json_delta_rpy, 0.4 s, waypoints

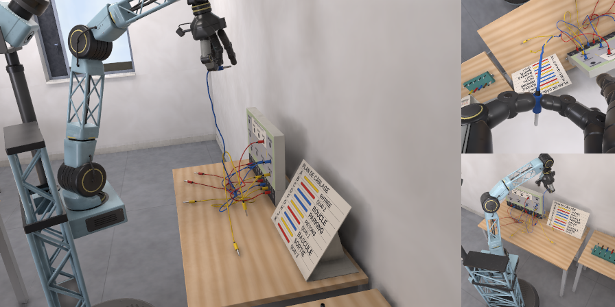R 509 -329 695, 17 -4 -99, 74 67 10, 5, tips 0 -16 158, 30 95 176, 0 13 161, -30 95 176. Base. Camera -82 -1439 888, 45 81 -37, 86 -51 -7

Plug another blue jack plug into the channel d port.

{"arm": {"position": {"x": 2.9, "y": -0.7, "z": 33.8}, "rotation": {"roll": 0.4, "pitch": 0.1, "yaw": 6.3}, "grip": 0.00, "thumb": {"thumb_x": 0.0, "thumb_y": 12.3, "thumb_z": -7.6}, "index": {"index_x": 0.0, "index_y": 0.6, "index_z": -0.9}, "middle": {"middle_x": 0.0, "middle_y": -20.3, "middle_z": -13.5}, "ring": {"ring_x": 0.0, "ring_y": 0.5, "ring_z": -0.3}}, "base": {"forward": 0.5, "left": 0.0, "turn_left": -0.1}}
